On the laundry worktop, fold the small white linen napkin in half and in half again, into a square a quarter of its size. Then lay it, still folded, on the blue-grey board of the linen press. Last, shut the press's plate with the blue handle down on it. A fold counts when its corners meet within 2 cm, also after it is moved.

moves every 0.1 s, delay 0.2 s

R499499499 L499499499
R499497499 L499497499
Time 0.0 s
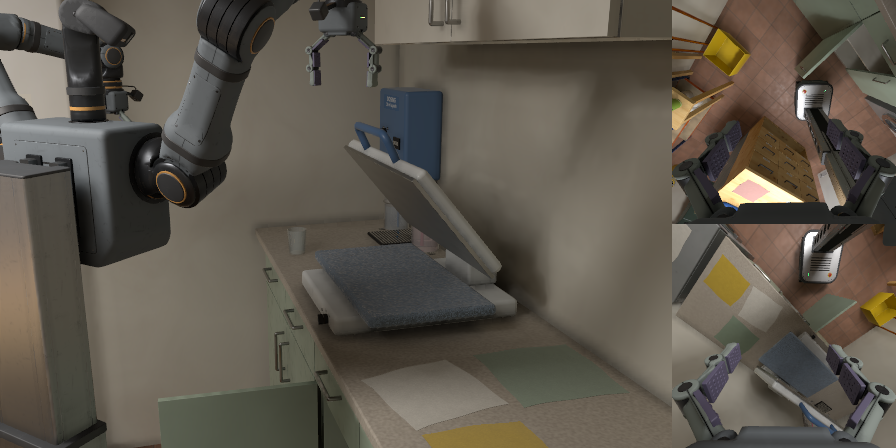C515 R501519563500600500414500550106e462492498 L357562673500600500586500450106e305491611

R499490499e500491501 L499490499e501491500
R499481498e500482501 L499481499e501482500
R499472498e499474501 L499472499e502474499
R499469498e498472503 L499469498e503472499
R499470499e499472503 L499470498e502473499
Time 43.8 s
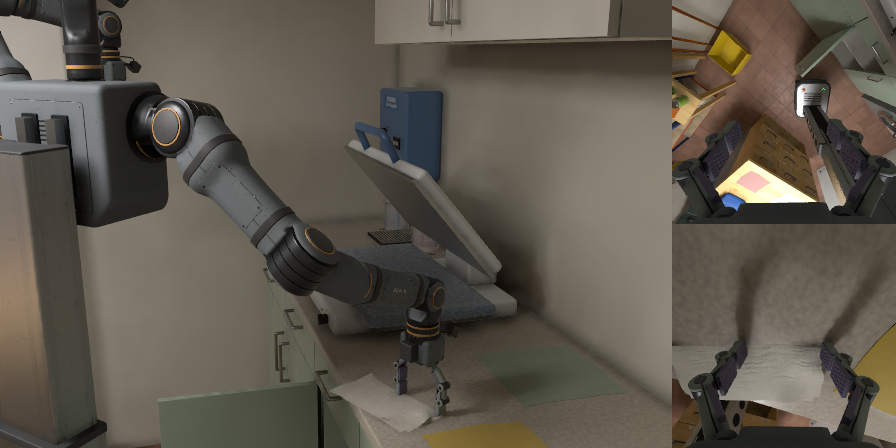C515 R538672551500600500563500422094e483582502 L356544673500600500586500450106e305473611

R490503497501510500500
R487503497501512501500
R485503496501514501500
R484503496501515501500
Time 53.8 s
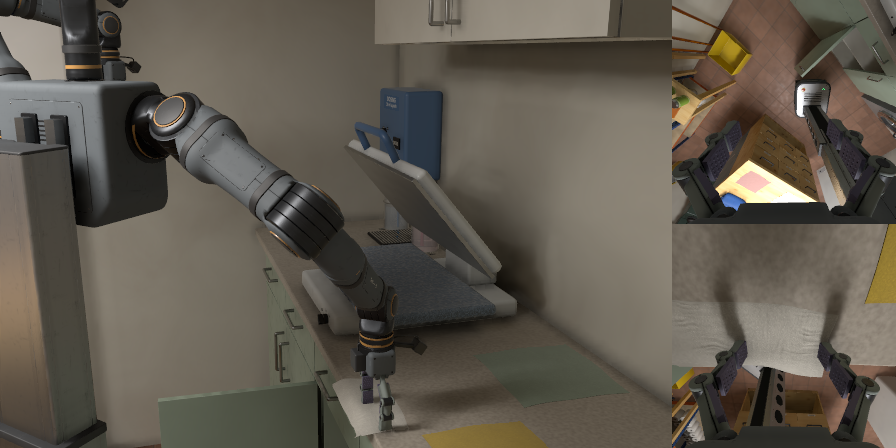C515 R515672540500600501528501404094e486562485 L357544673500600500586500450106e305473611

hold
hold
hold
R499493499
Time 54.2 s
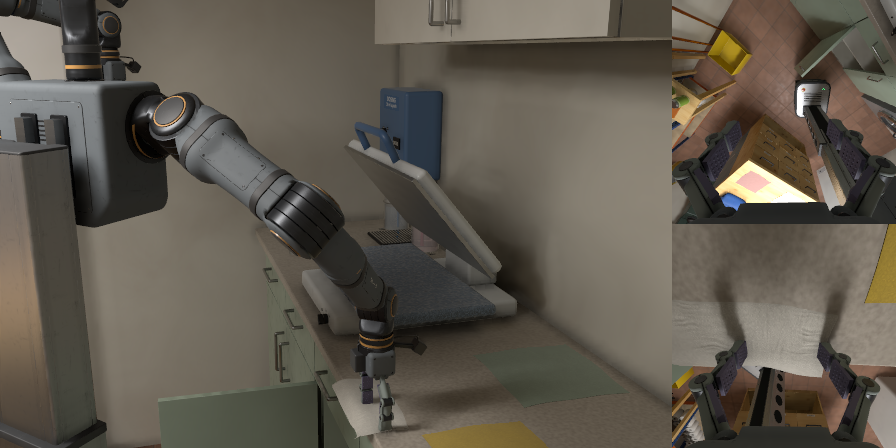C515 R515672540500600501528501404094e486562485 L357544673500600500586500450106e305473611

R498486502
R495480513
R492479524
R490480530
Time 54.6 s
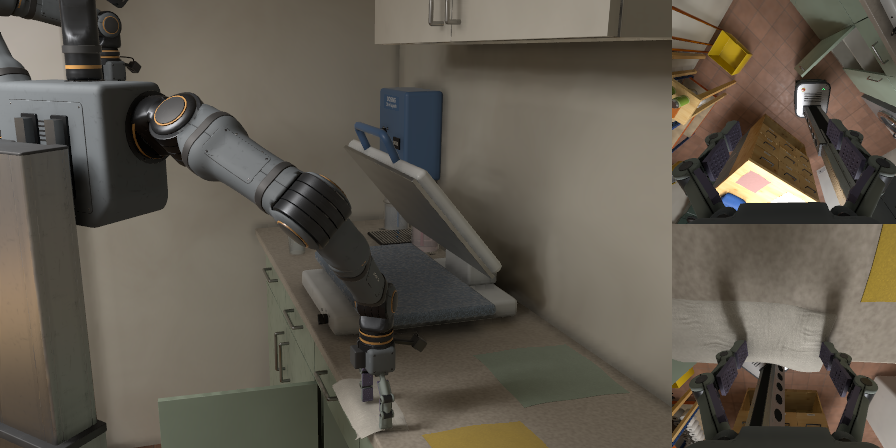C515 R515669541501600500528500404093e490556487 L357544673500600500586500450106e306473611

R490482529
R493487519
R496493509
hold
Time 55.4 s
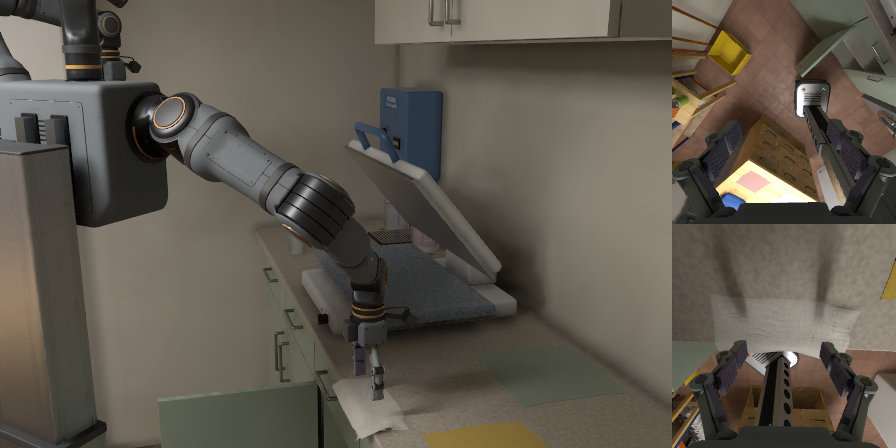C515 R512662551500600500528500404093e490559488 L357544673500600500586500450106e305473611

R498493493486495493500
R499491494483494490500
R498489499482492487500
R496489503483491485500
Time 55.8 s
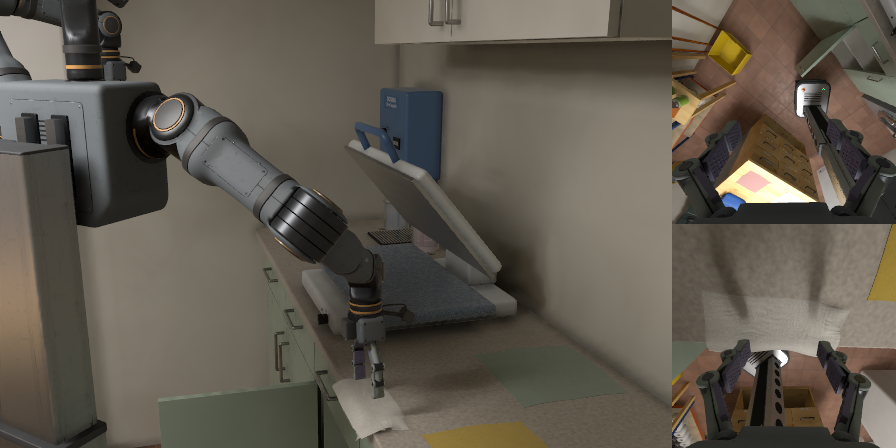C515 R512661549507599487533485407075e485568488 L357544673500600500586500450106e305473611

R492490506485491482500
R488491507487491481500
R483493504488492480500
R481494498488493480500
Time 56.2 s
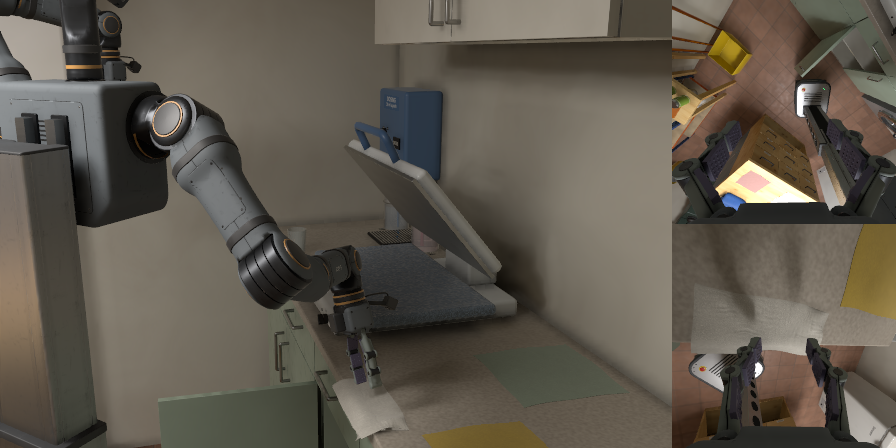C515 R510657552530590470538460417060e468588493 L357544673500600500586500450106e306473611

R480496489487493480500
R481497482487493480500
R483498476486493481500
R485497473485493482500
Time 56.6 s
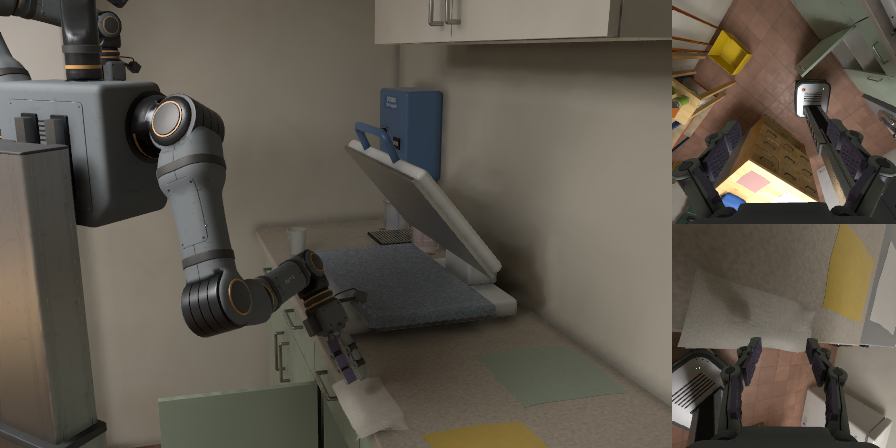C515 R504656549550578462533442426060e443600497 L356544673500600500586500450106e306473611

R488497473484492483500
R489498475484490483500
R491499478485489484500
R492499482485488485500
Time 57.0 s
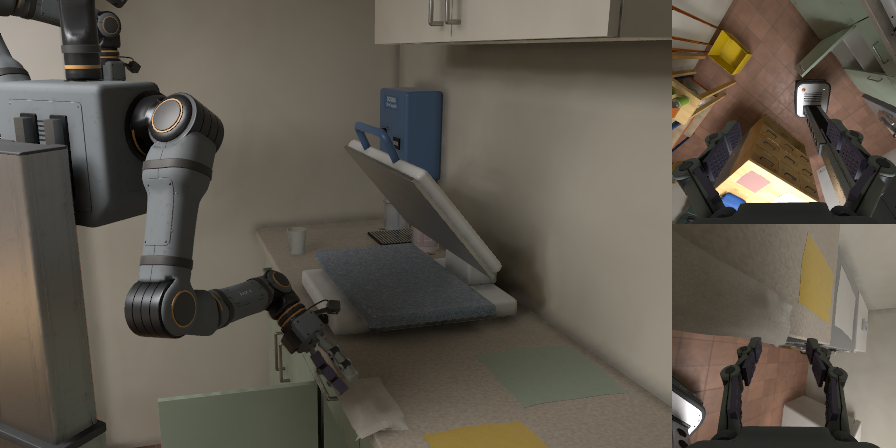C515 R499655540570555455525422443060e424600498 L356544673500600500586500450106e306473611

R493500487486486486500
R493501492486485487500
R493503498487483488500
R494505504488483489500
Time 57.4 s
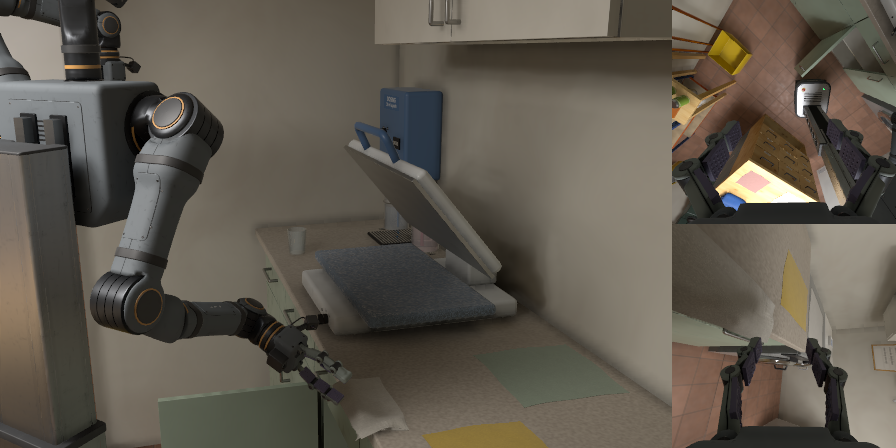C515 R497655536583537459519411459060e413597497 L356544673500600500586500450106e306473611

R493508510490481490500
R493509515491480491500
R493512520491479493500
R493513524492479494500
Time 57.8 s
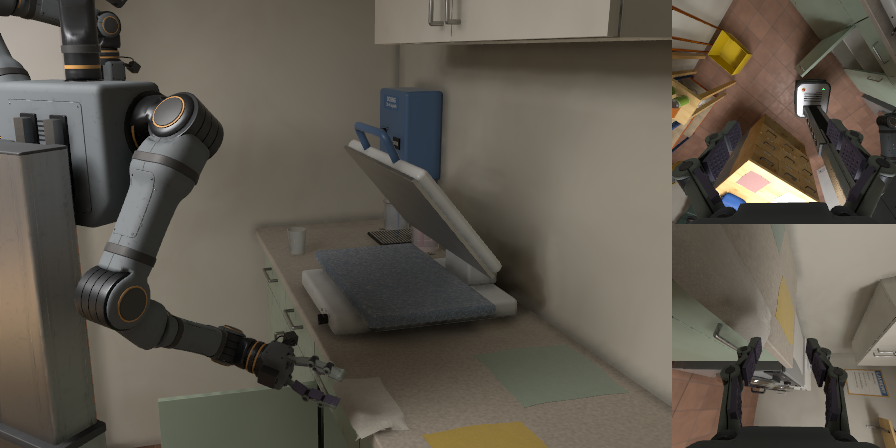C515 R494658539594521474515404476060e408596498 L356544673500600500586500450106e306473611

R493515529493478494500
R492517532494478495500
R491518536494477495500
R491518539494477496500
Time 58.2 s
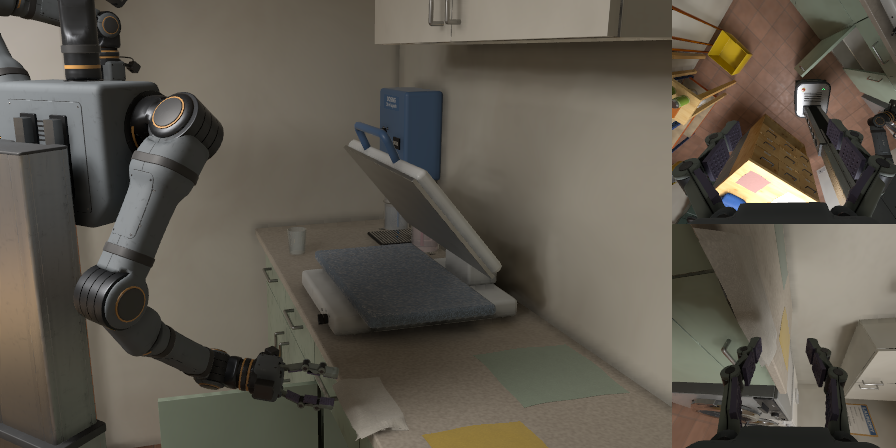C515 R491664550599511501511401490060e408597501 L356544673500600500586500450106e306473611

R491519542494477496500
R491518542495478497500
R492516538496481498500
R494512530497485498500
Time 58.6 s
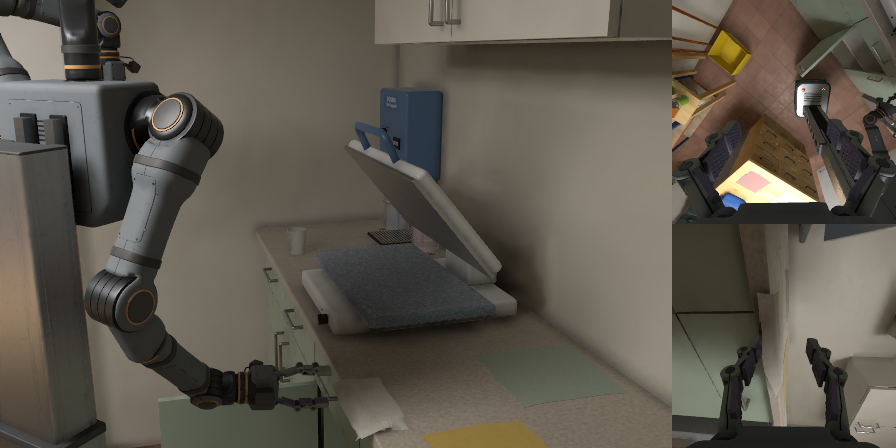C515 R488670563597508524508400499060e411601506 L356544673500600500586500450106e306473611

R497506518498491499500
hold
hold
hold
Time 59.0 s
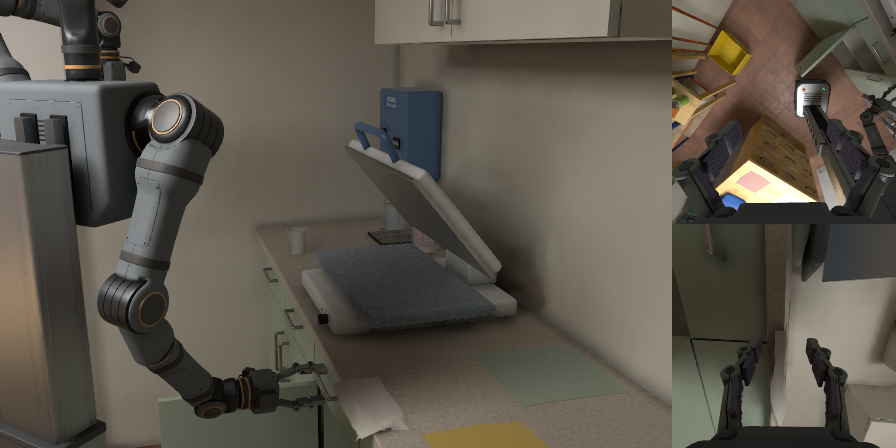C515 R486673572593507536506400503060e413602509 L356544673500600500586500450106e306473611

hold
hold
R501500499
R502500499
hold
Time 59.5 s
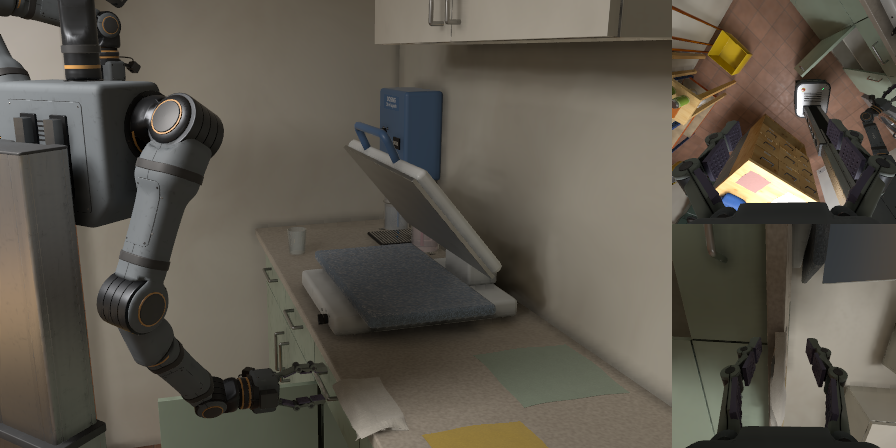C515 R486673572593507537507400503060e413602509 L356544673500600500586500450106e306473611

hold
hold
R501499494509500503500
R501499488518501507500
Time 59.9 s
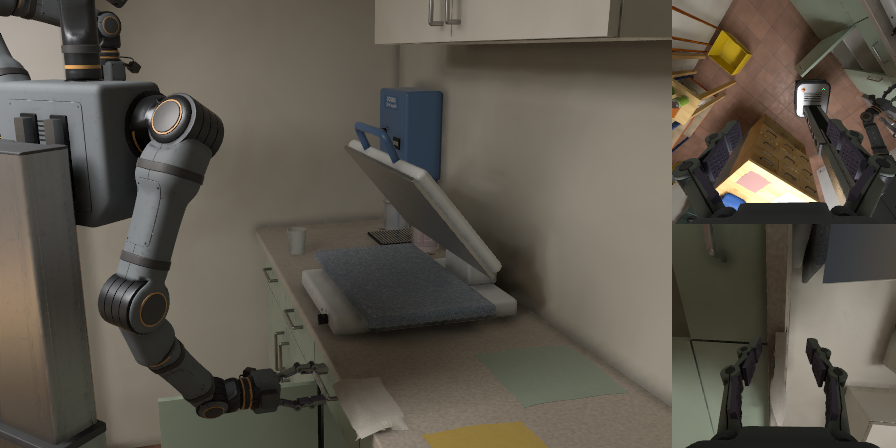C515 R487673572593507537507400503060e414602509 L356544673500600500586500450106e306473611

R502498481529503511500
R503498477536504514500
R504498475540505515500
R504498475542505516500
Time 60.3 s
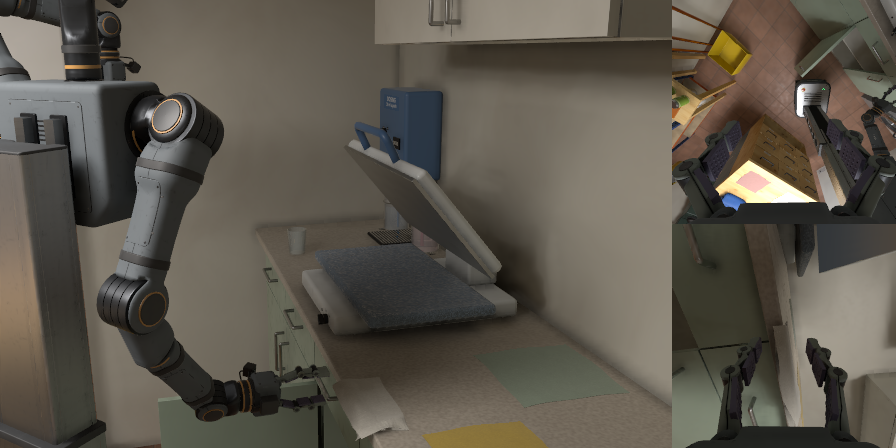C515 R488673566593507536519407468060e414601506 L356544673500600500586500450106e306473611

R504498475542505516500
R504498475542505516500
R504499474542505516500
R505499474543505515500
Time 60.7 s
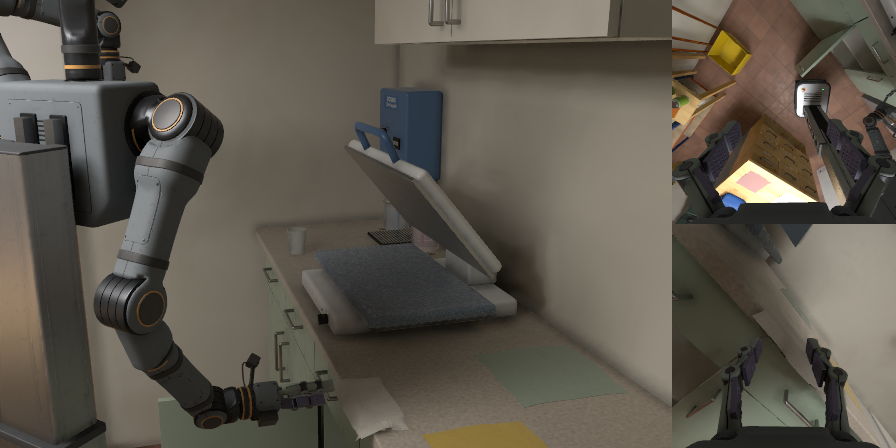C515 R489672558594507534530434431060e415600501 L356544673500600500586500450106e306473611

R505499475543505515500
R505499475543505515500
R506499475543506515500
R506500475543506514500
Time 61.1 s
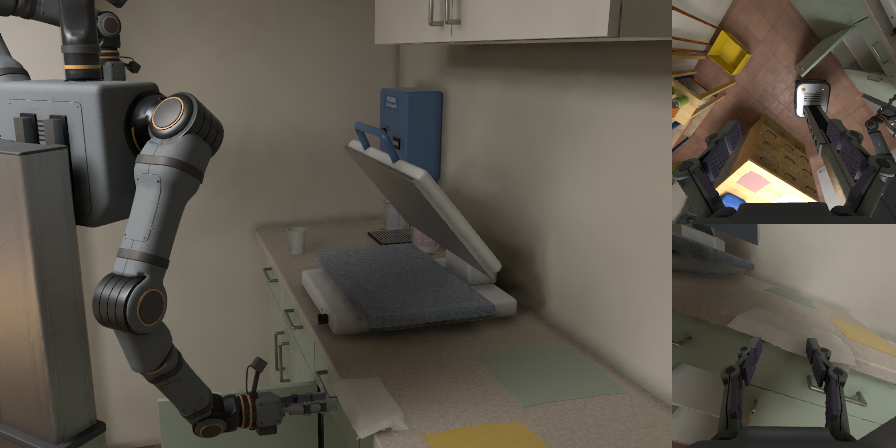C515 R490672550594507533533484407060e416598497 L356544673500600500586500450106e306473611

R506500475543506514500
R506500475543505514500
R506500475543505514500
R507501476543505513500
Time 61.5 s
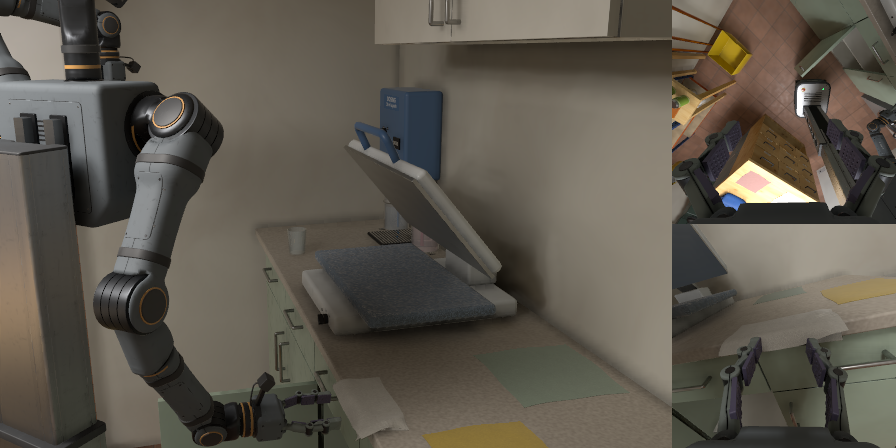C515 R493672541595507530525538411060e418596493 L356544673500600500586500450106e306473611

R507501476543505513500
R507501476543505513500
R507501476542505513500
R507501477541505512500
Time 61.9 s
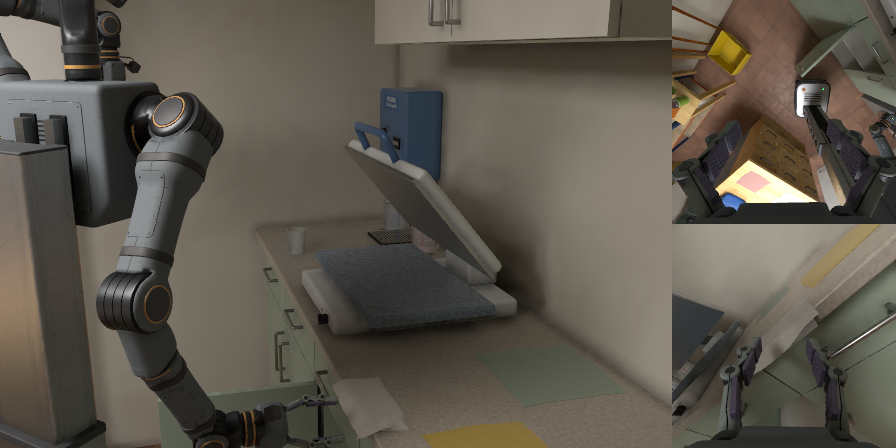C515 R495673533596507528511580442060e420595490 L356544673500600500586500450106e306473611

R506501481535504510500
R505501485528504508500
R503500491516502505500
hold
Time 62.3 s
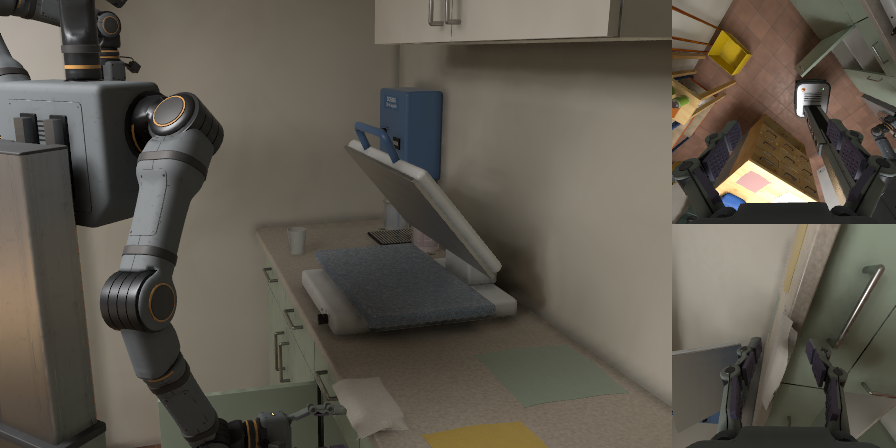C515 R497673526596507526498598482060e423594488 L356544673500600500586500450106e306473611

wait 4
R499500500
hold
hold
R500500500501500500500
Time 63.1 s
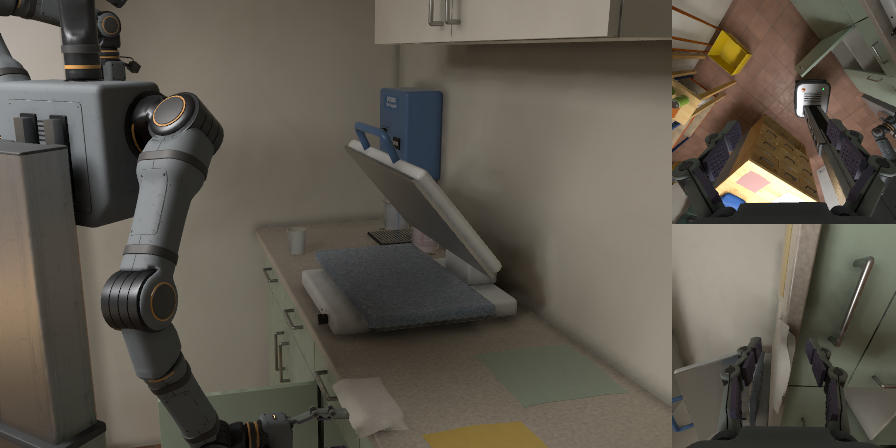C515 R497673525596507526496599488060e423594488 L356544673500600500586500450106e306473611

hold
hold
hold
R506499500502500500500
R513499501503501501500
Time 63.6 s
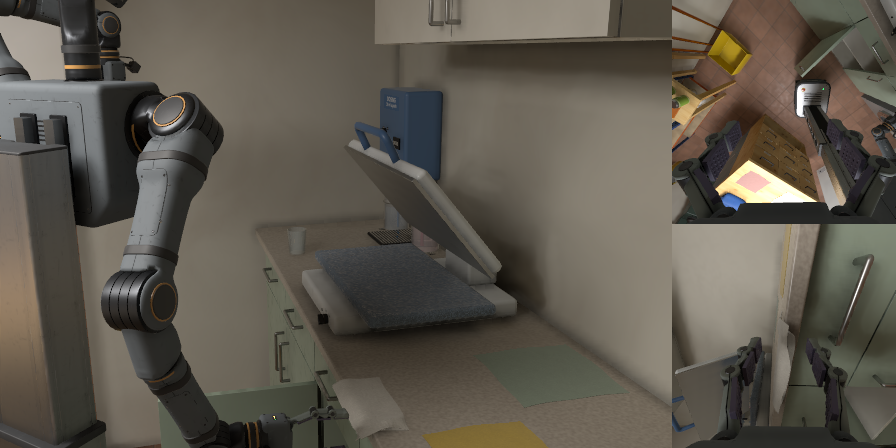C515 R497673525596507526496599488060e423594488 L356544673500600500586500450106e306473611

R518499503505501501500
R519500503505501502500
R519500503506500502500
R518500502505500502500
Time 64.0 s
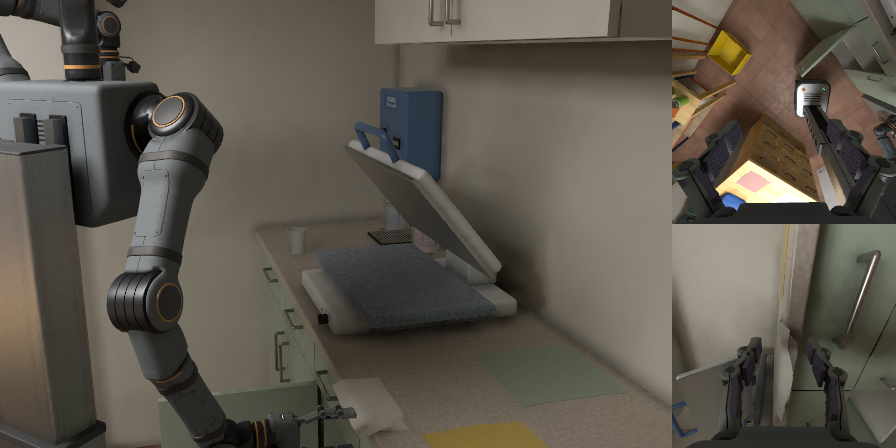C515 R502673526597507525495600493060e426595489 L356544673500600500586500450106e306473611

R512499502504500501500
hold
hold
hold
